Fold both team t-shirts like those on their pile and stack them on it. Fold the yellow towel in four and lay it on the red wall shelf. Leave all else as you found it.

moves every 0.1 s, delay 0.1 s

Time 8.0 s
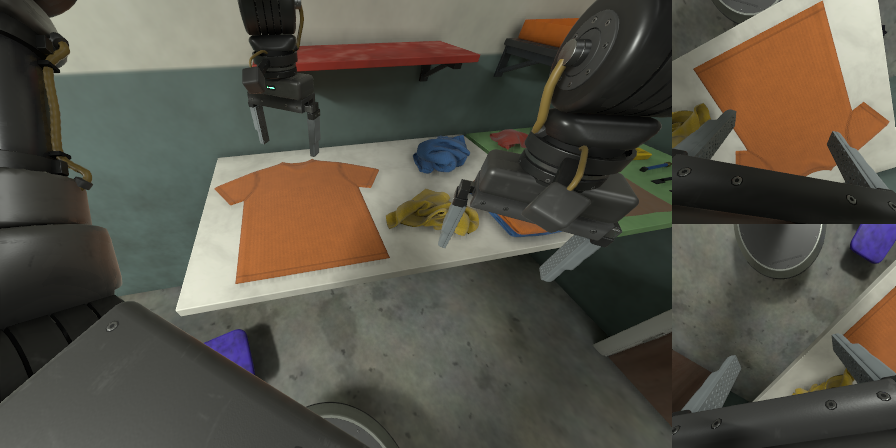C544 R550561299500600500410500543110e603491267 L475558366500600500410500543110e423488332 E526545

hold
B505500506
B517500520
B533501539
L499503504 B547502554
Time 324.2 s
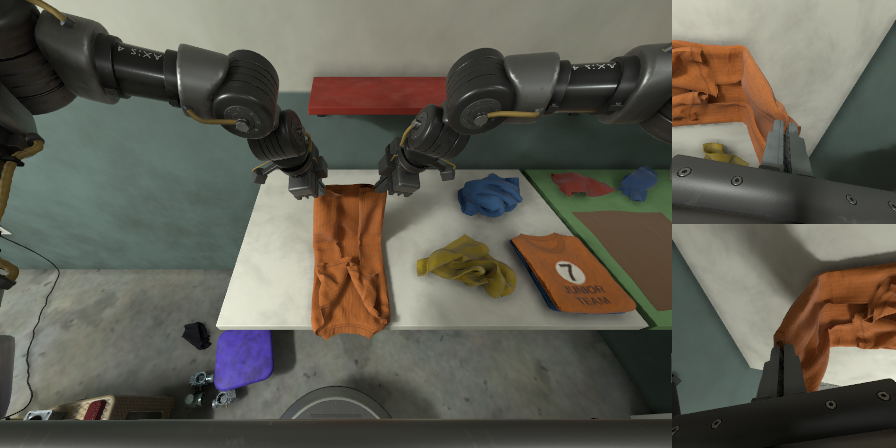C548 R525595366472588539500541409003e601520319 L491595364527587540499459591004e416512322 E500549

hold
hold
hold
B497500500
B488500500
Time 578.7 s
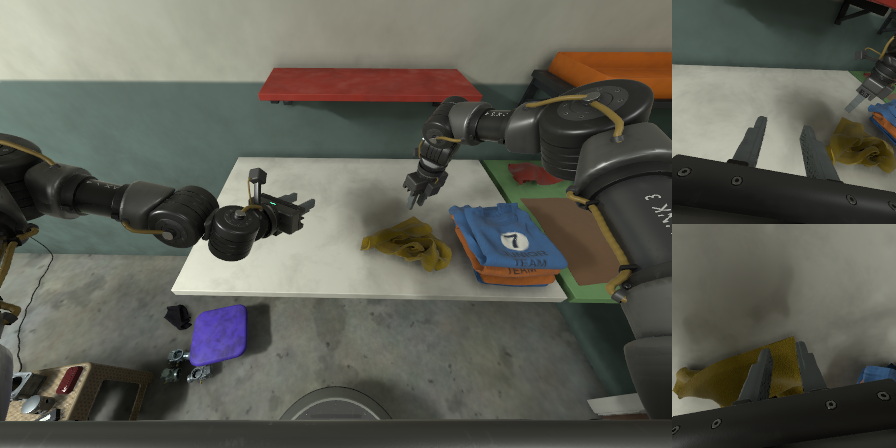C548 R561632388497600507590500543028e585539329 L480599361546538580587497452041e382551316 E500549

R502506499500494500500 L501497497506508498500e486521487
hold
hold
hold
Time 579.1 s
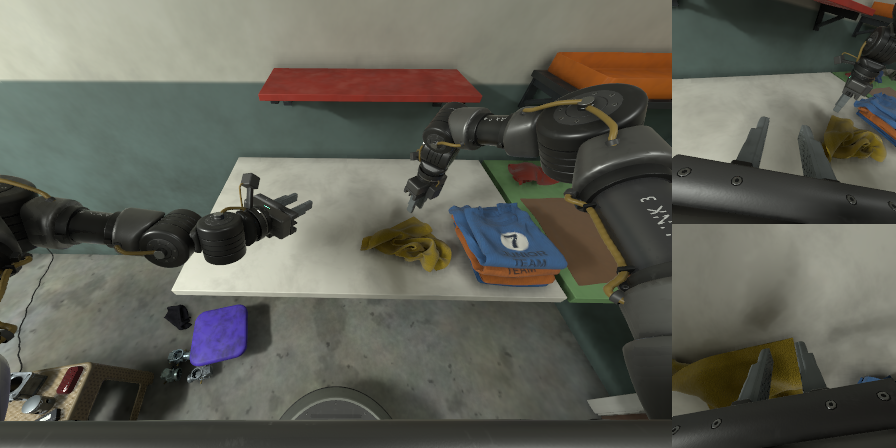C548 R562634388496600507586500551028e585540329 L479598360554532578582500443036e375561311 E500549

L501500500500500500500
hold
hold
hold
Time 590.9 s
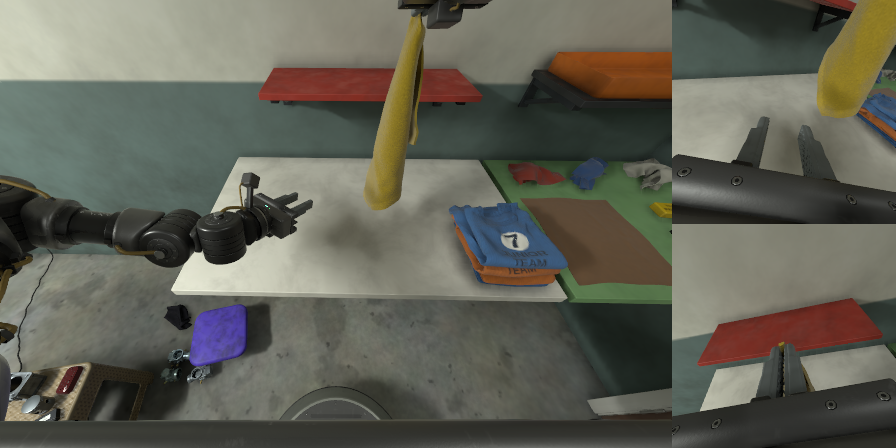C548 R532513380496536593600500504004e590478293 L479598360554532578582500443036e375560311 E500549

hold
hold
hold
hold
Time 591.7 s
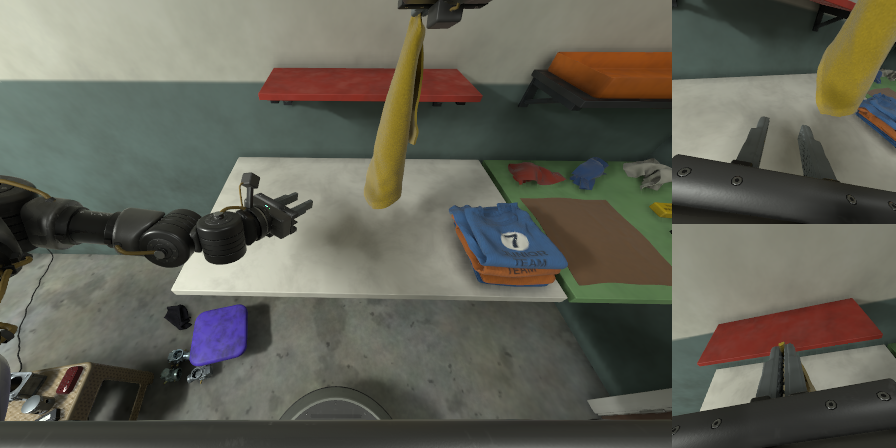C548 R532513380496536593600500504004e590478293 L479598360554532578582500443036e375560311 E500549

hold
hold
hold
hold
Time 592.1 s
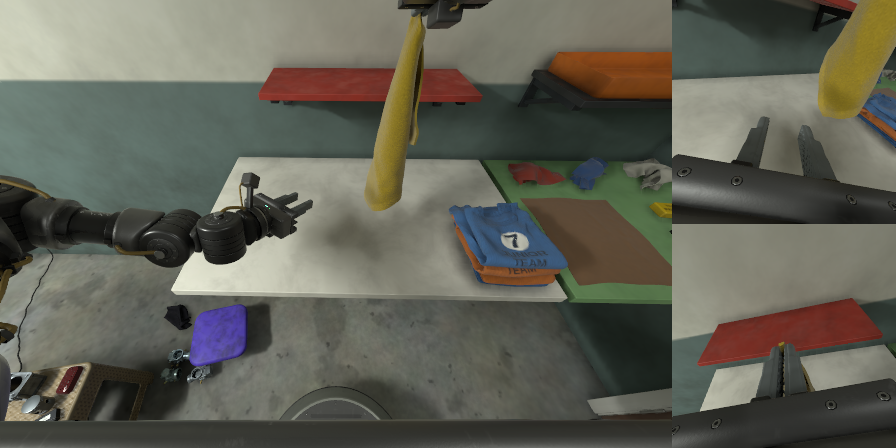C548 R532513380496536593600500504004e590478293 L479598360554532578582500443036e375560311 E500549

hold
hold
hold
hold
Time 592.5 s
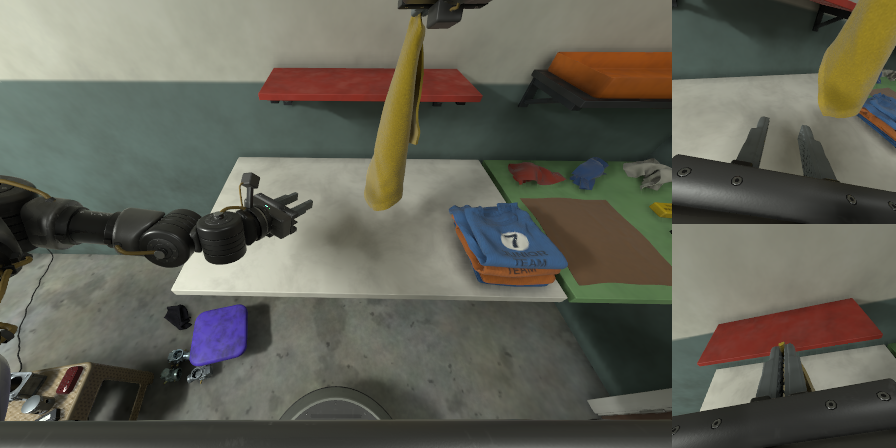C548 R532513380496536593600500504004e590478293 L479598360554532578582500443036e375560311 E500549

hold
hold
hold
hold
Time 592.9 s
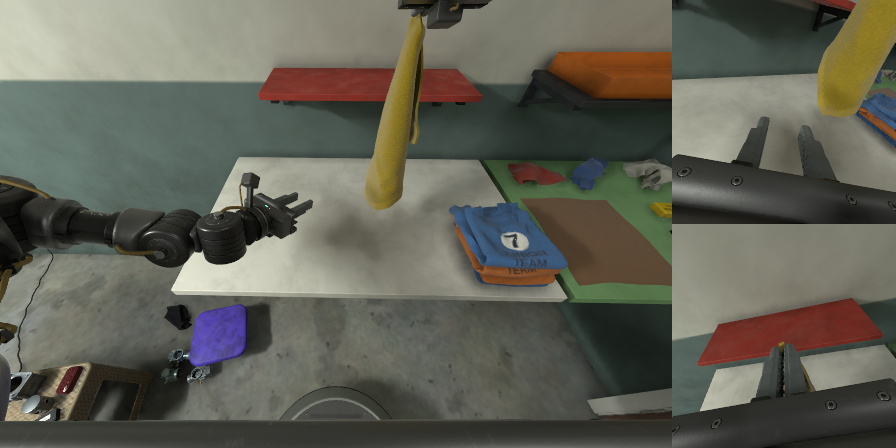C548 R532513380496536593600500504004e590478293 L479598360554532578582500443036e375560311 E500549

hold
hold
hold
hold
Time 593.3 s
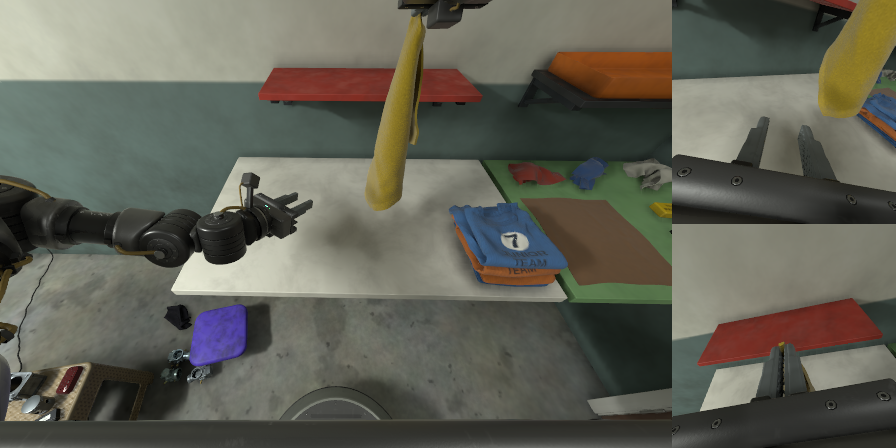C548 R532513380496536593600500504004e590478293 L479598360554532578582500443036e375560311 E500549

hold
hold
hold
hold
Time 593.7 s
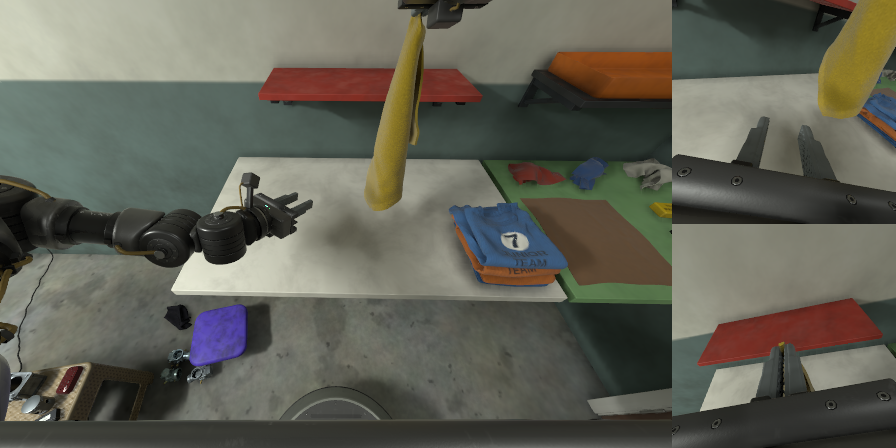C548 R532513380496536593600500504004e590478293 L479598360554532578582500443036e375560311 E500549

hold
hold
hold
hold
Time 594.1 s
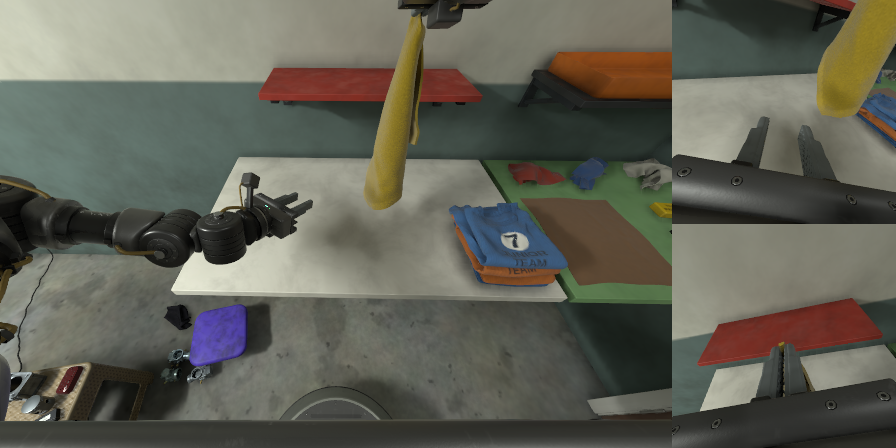C548 R532513380496536593600500504004e590478293 L479598360554532578582500443036e375560311 E500549

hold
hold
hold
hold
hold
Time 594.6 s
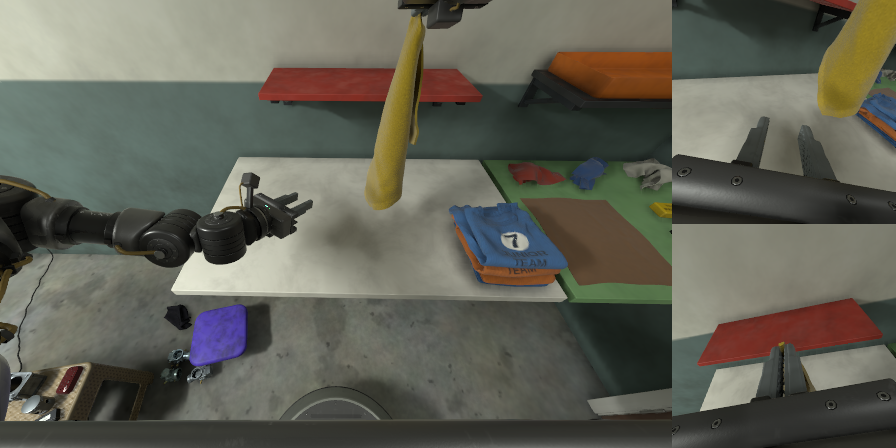C548 R532513380496536593600500504004e590478293 L479598360554532578582500443036e375560311 E500549

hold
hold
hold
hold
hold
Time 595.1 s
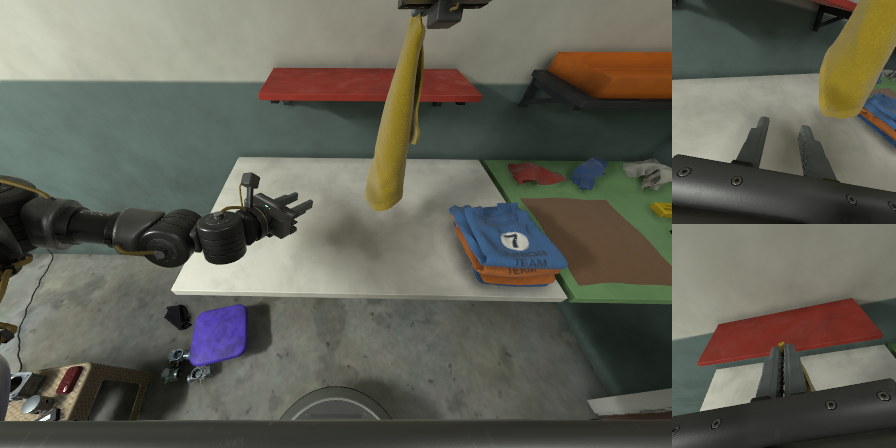C548 R532513380496536593600500504004e590478293 L479598360554532578582500443036e375560311 E500549

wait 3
R500500497500497500500 L499499500500502500500
R499499495500493500500 L499499499501504499500
R499498493500489500500 L498498500501506499500
R498497492500486500500 L499498499501508499500
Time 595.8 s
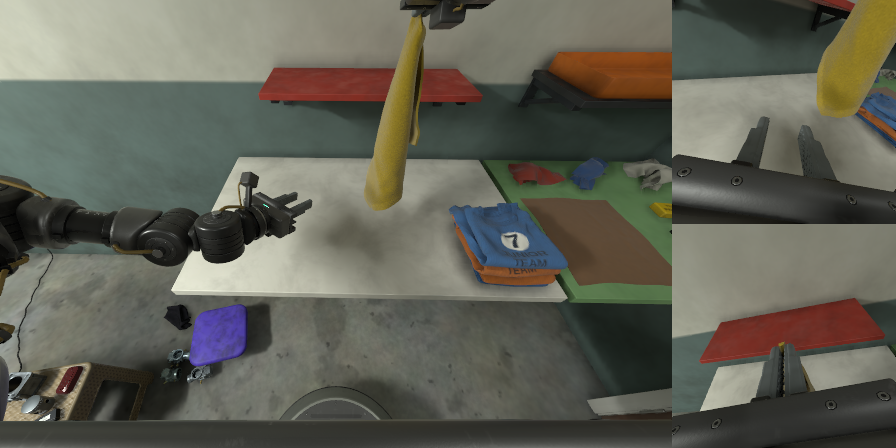C548 R532513379493536593600500508004e593478293 L479598360556531577581500441036e374560310 E500549

R497498491500484501500 L498497500501509499500
R497498491500484501500 L498498499501509498500
R496498492500484500500 L498498499502509498500
R496498492500484500500 L498497499502509499500
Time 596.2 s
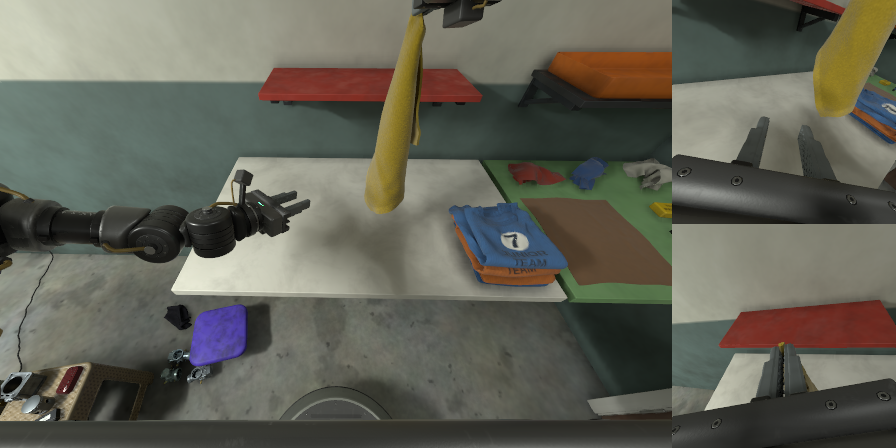C548 R531512376475536590596500527004e605484291 L478597360565529570574499432036e370559306 E500549

R496498492500483500500 L499497499501509499500
R497499492500483501500e527519496 L499497499501509499500
R497498492501483501500 L501498499501509498500
R497498492501484500500 L500497499502509498500
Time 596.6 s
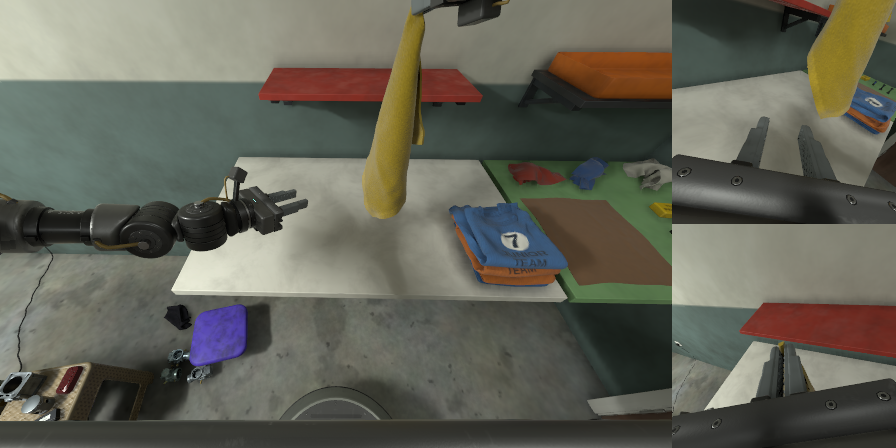C548 R530511373457537582588500547004e616491290 L478596359573527562565500424036e367558304 E500549

R497498492500484500500 L500497499501509498500
R498498492500484500500 L500498499501509498500
R498498493500484500500 L501498499501509499500
R498498494500484500500 L501497499502509499500
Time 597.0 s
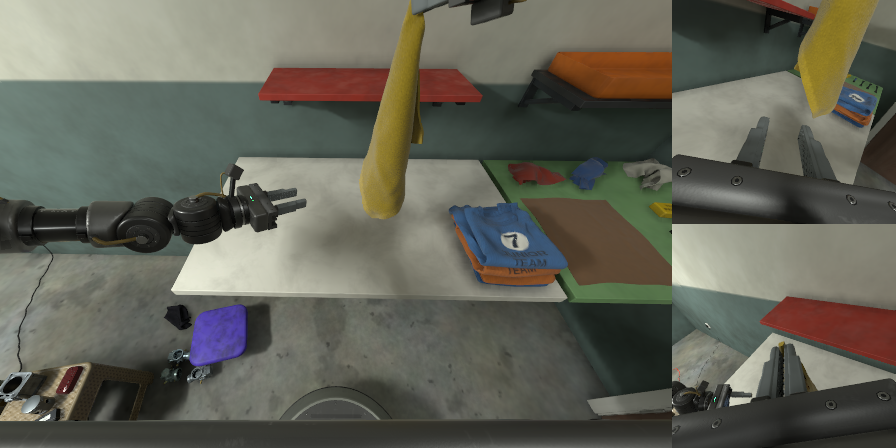C548 R529511369440536572577500564004e624498290 L478595359581523554555499417036e365557302 E500549

R498499494500484500500 L501496499502508498500
R497499493500483501500 L500497498501508498500
R497499494500484500500 L501498498500508498500
R497499494500484500500 L502497499500508498500
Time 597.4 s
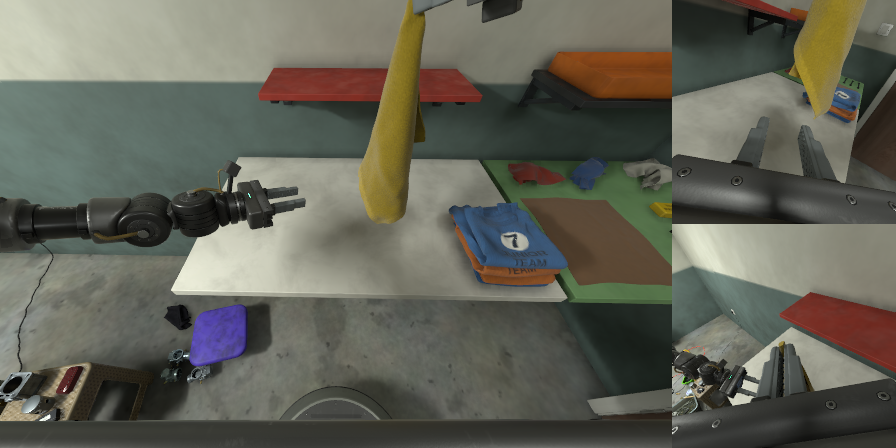C548 R528510367428536559564499577004e627503290 L478594359586521546547500412036e365557302 E500549

R497499494500484500500 L503498499500508498500
R497499494500484501500 L503498499501508498503
R497499494500484500500 L503497499501508498500
R497499493500484500500 L503497500501508498500
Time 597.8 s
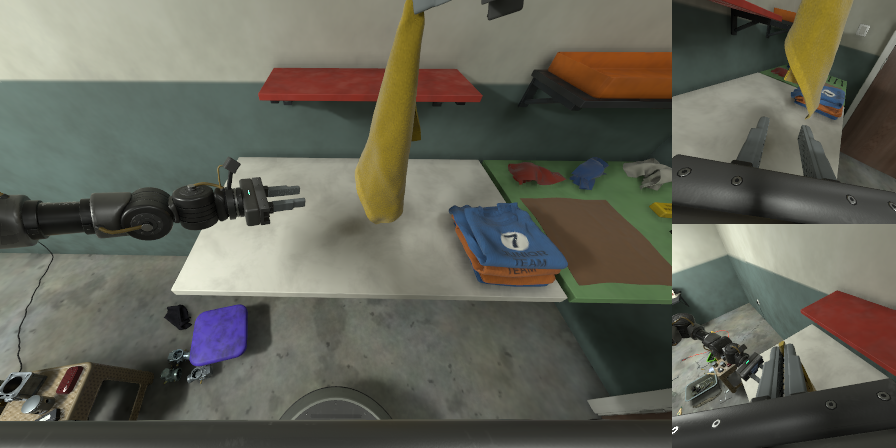C548 R527510365416536540543500590004e628507293 L479593358592518535535499406036e365557302 E500549

R497499493500483500500 L503497500500508498496e505495506
R497499494500484500500 L503497499500508498500
R497500494500484500500 L503497499501508498500
R497500494500484500500 L504497498501508498500
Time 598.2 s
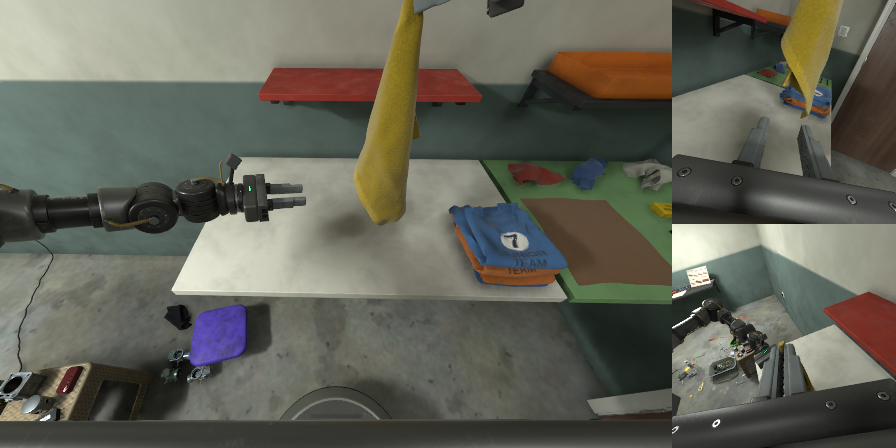C548 R526510362409536522523500597004e626508296 L480592358596516525525499403035e367556304 E500549

R497500494500484500500 L504497499501508498500
R498500495500484500500 L504497499501507499500
R498500496500487500500 L504498499501506499503
R499499497500491500500 L504498499500504499500
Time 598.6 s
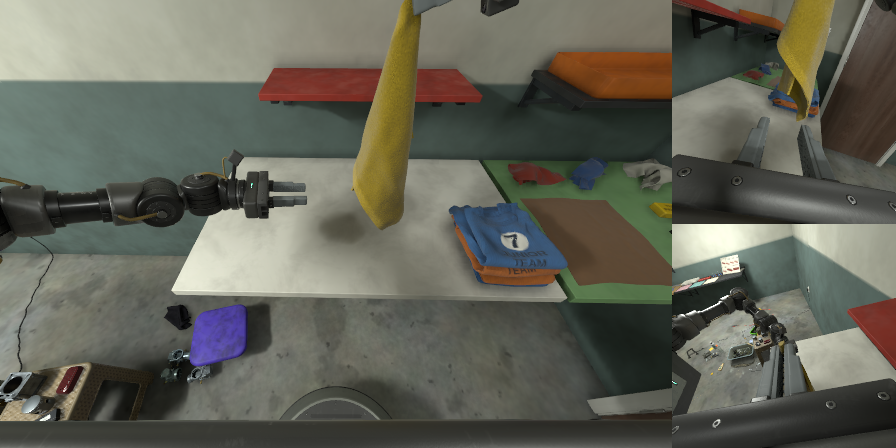C548 R525510360407536502502500600004e622509301 L482591357598513515515500401035e370556306 E500549

R499499498500495500500
L501499499500501500496
hold
hold
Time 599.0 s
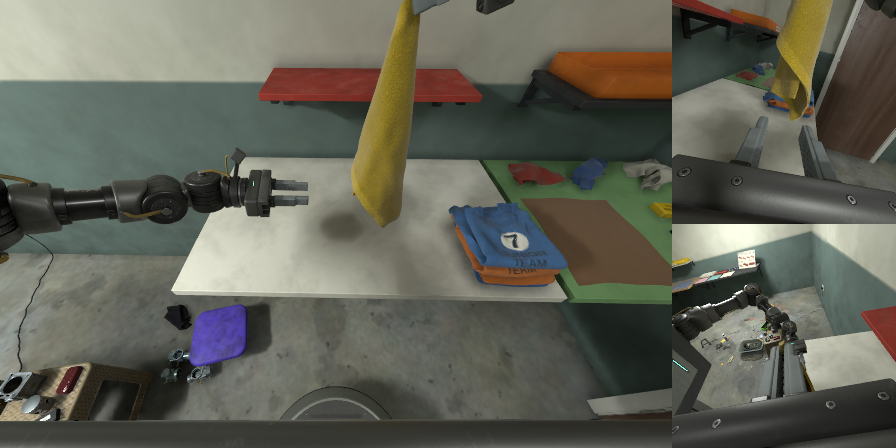C548 R524510360407536494493500600004e619509303 L483591357599512511511500401038e371556308 E500549

hold
hold
hold
hold
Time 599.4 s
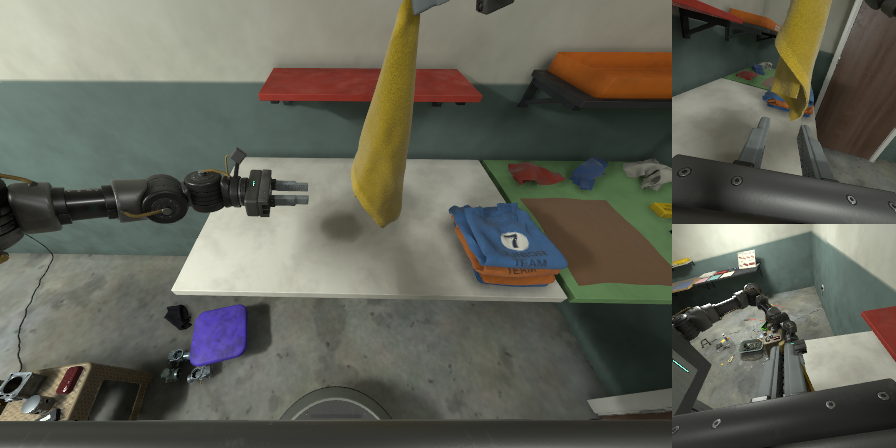C548 R524510360407536494493500600004e619509303 L483591357599512511511500401034e371556308 E500549

hold
hold
hold
hold
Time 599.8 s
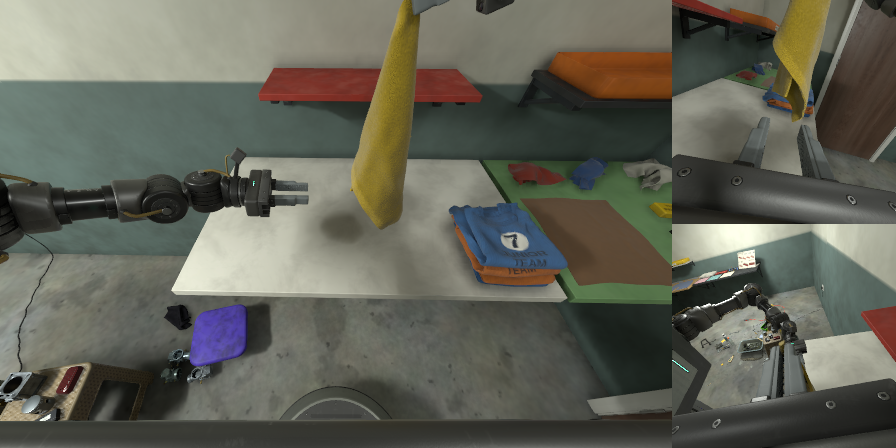C548 R524510360407536494494500600004e619509303 L483591357599512511511500401034e371556308 E500549

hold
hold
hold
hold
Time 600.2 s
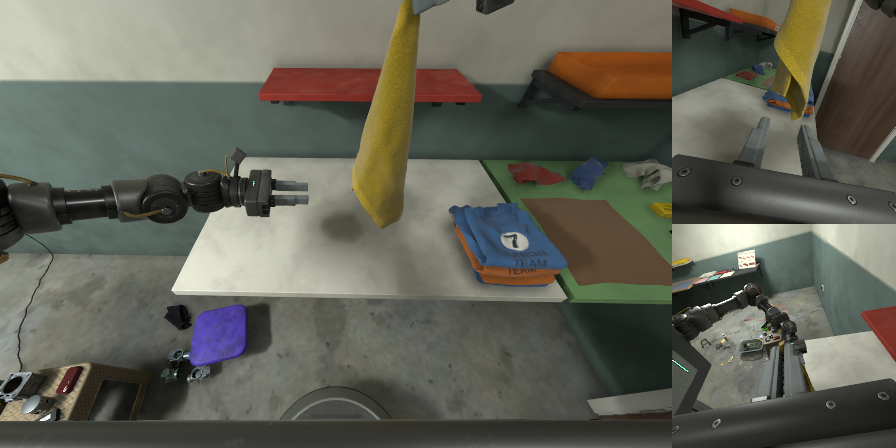C548 R524510360407536494494500600004e619509303 L483591357599512511511500401034e371556308 E500549

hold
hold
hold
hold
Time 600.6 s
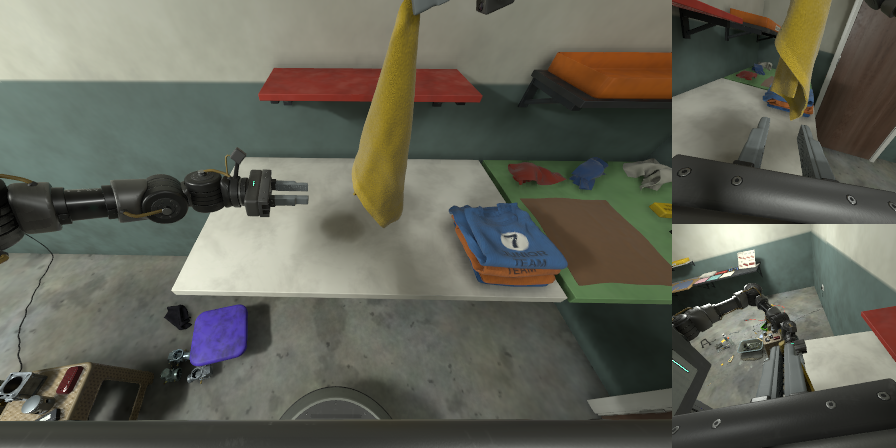C548 R524510360407536494494500600004e619509303 L483591357599512511511500401034e371556308 E500549

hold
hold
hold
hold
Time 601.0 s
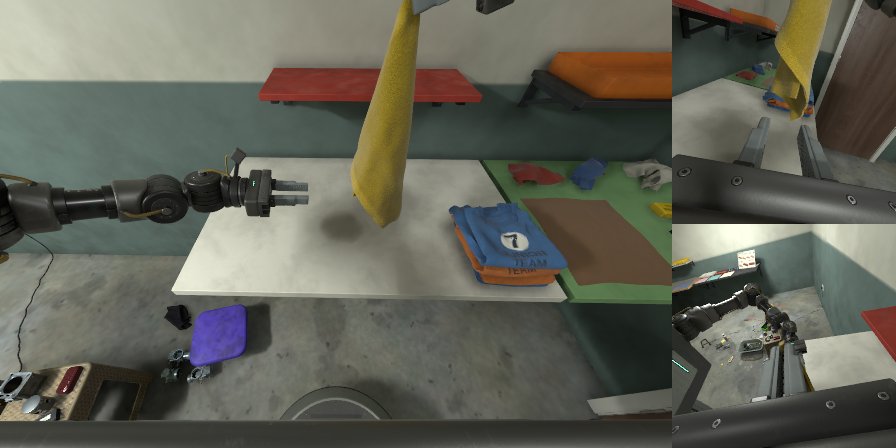C548 R524510360407536494494500600004e619509303 L483591357599512511511500401034e371556308 E500549

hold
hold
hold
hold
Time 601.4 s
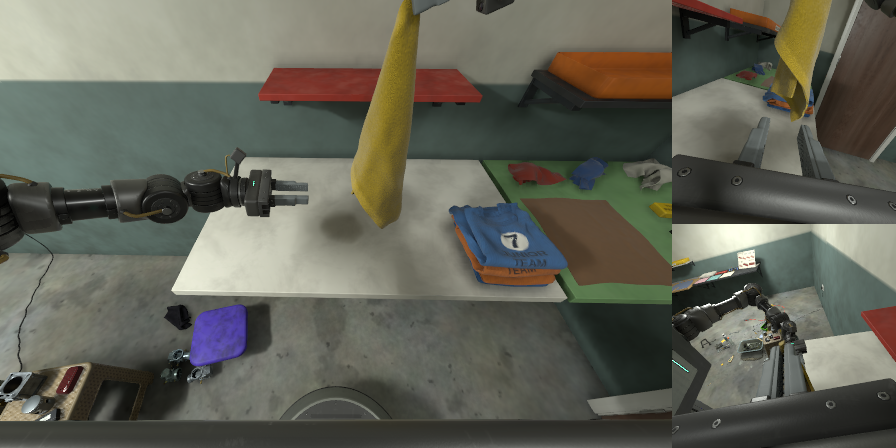C548 R524510360407536494494500600004e619509303 L483591357599512511511500401034e371556308 E500549

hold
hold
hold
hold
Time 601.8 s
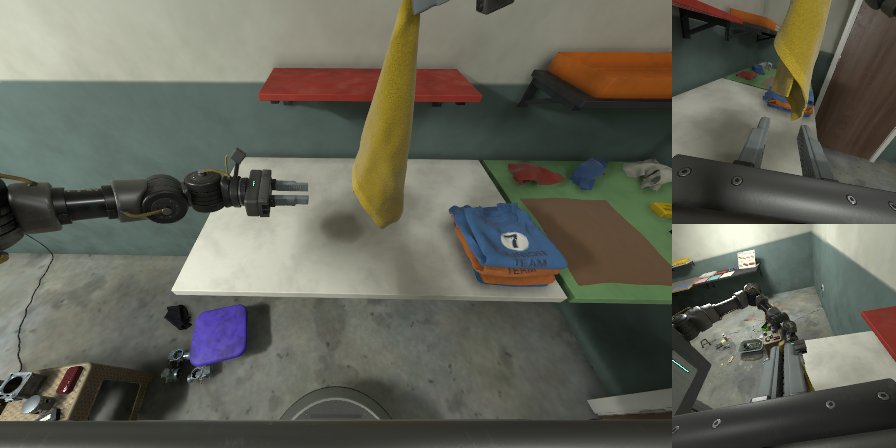C548 R524510360407536494494500600004e619509303 L483591357599512511511500401034e371556308 E500549

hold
L506499500500499499503
L514497501500497499497
L523496501500495498500
L529495501501494498492
L532495500501494497500
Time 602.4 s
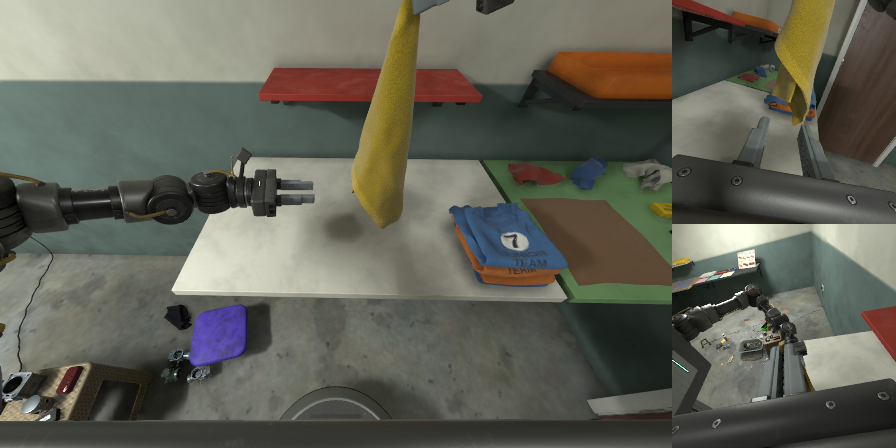C548 R524510360407536494494500600004e619509303 L488590358598511514514500401031e373557309 E500549

L531495500501494497500
L525497500500495498500
L517497500500496499500
L509498500
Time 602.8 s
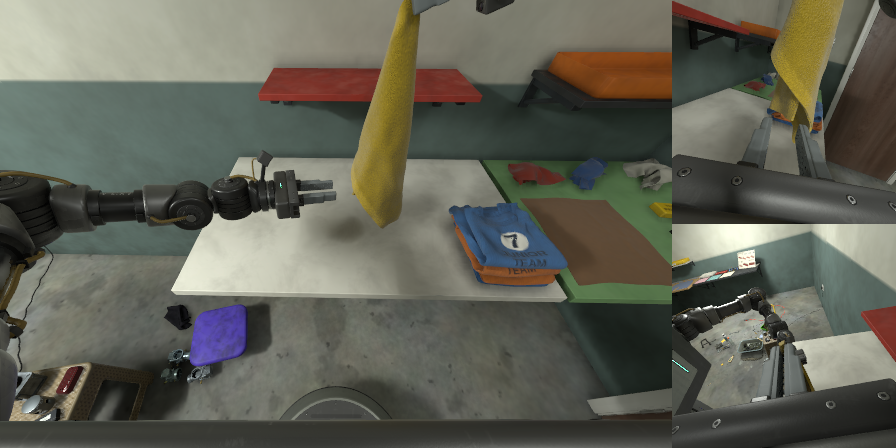C548 R524510360407536494494500600004e619509303 L499588358597508521522500402029e379561314 E500549

L503499499500499500503
L500500499
L499500500500500500497
L500500500
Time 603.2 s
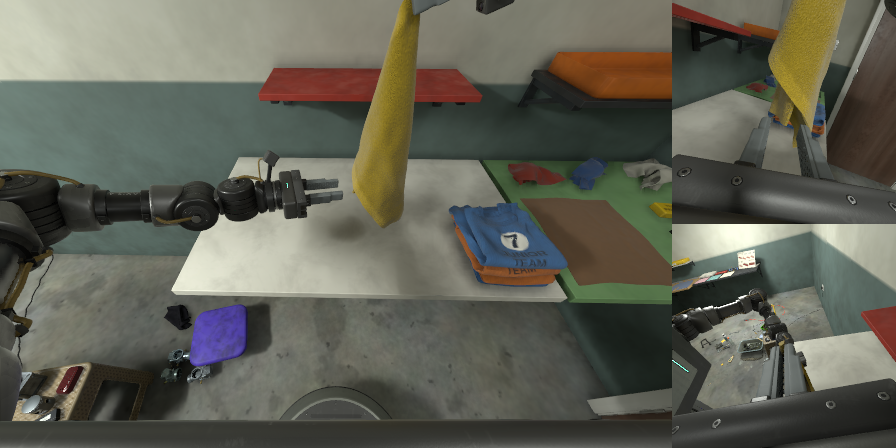C548 R524510360407536494494500600004e619509303 L501588358597507524524500403032e381561315 E500549

hold
L500500499500500500506
hold
hold
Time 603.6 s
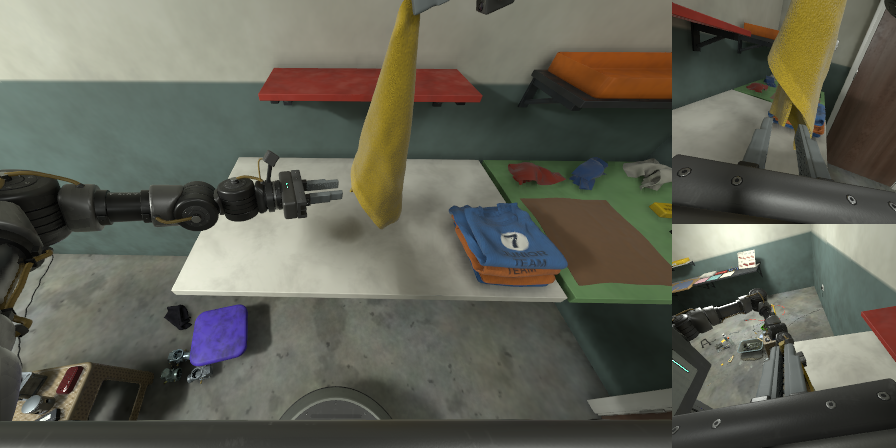C548 R524510360407536494494500600004e619509303 L501588358597507524524500403028e380561315 E500549

L500500500
hold
hold
hold
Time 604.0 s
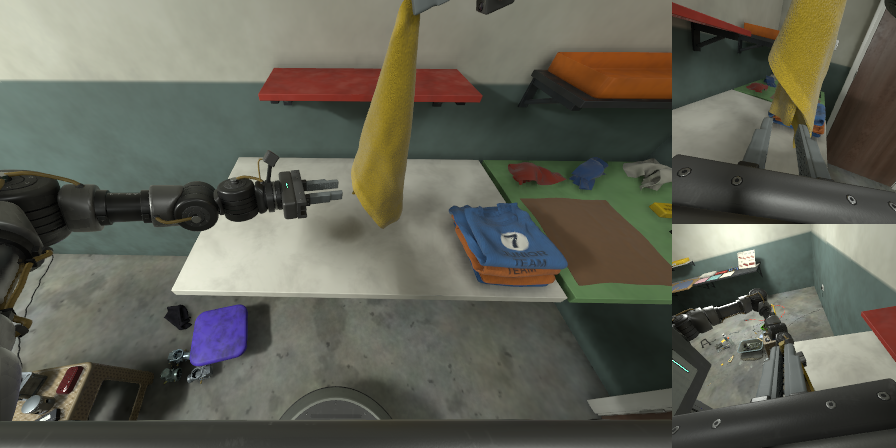C548 R524510360407536494494500600004e619509303 L501588358597507524524500403028e380561315 E500549

hold
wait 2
L503502499500499500500
L505505499500498500500
L509509498500496500500e508507504
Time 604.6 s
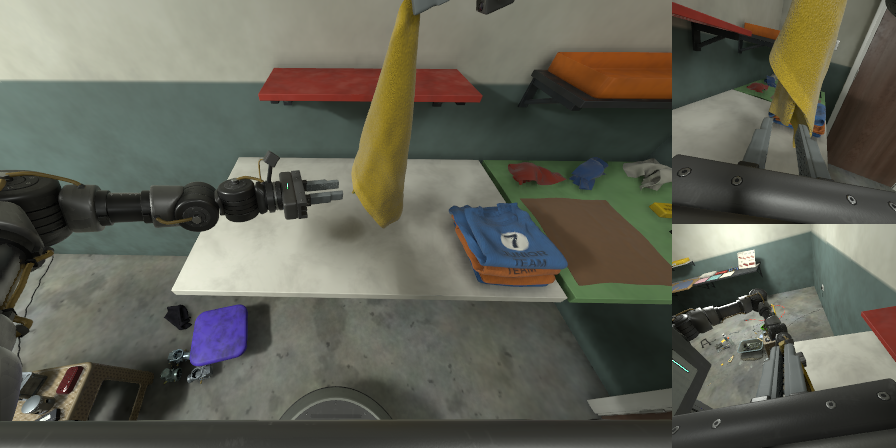C548 R524510360407536494494500600004e619509303 L502588357597507524524500403028e381561315 E500549

L512510499500495500500e510509505
L515508500500494500500e514509507
L516503502500494500503e513506507
L515500502500494501500
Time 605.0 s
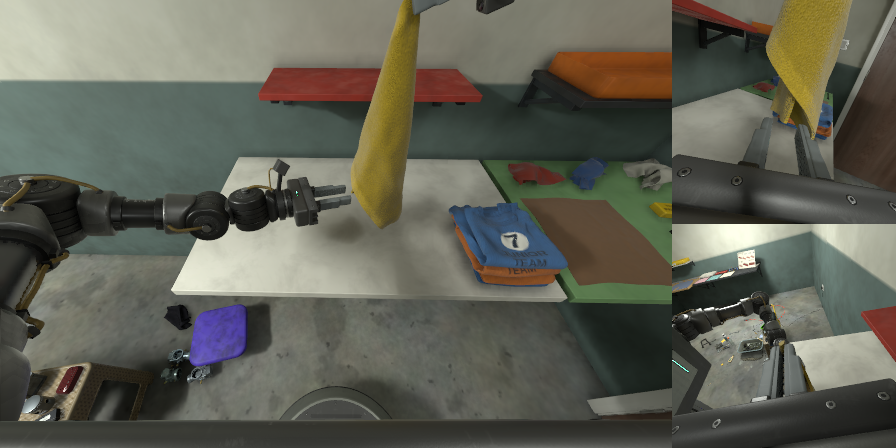C548 R524510360407536494494500600004e619509303 L507592357595507531531500405028e384565316 E500549

L513498503500495501497
L511497505499495501500
L510496506499495501494
L509494506499495502504
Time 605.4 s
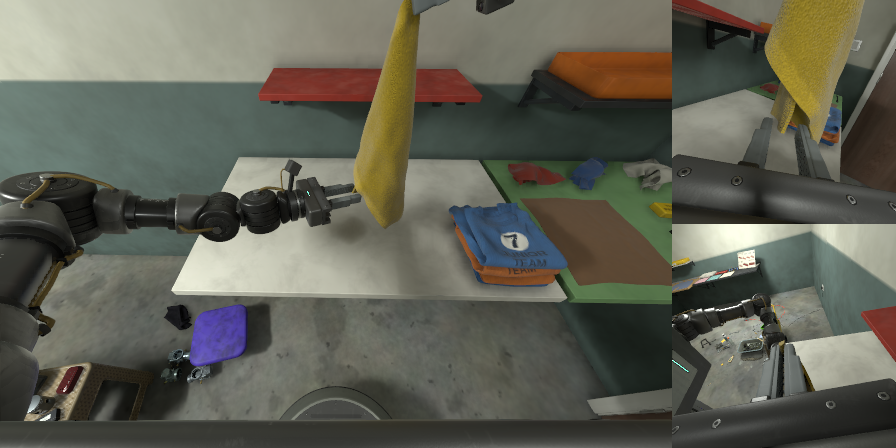C548 R524510360407536494494500600004e619509303 L512591359592509537537500407028e389565319 E500549

L508494504500496502490
L504494503499497502500
L502496502499498502500
hold
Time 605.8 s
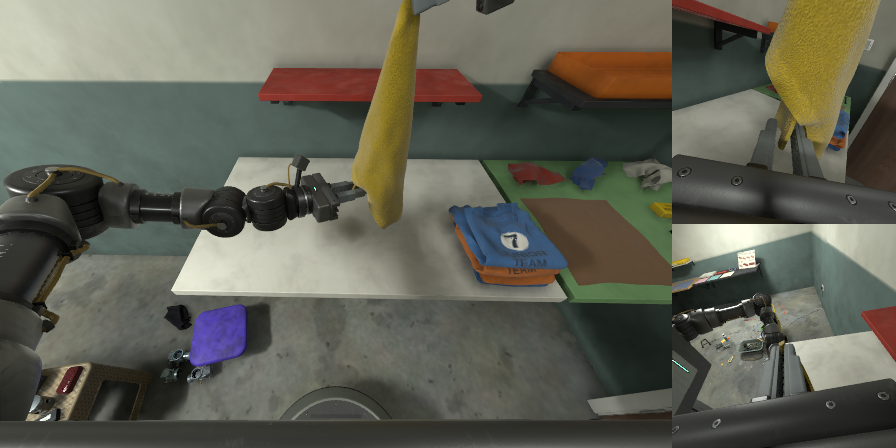C548 R524510360407536494494500600004e619509303 L514589361590511542542500409018e392564321 E500549

L500499500
hold
hold
L500500500500500500506
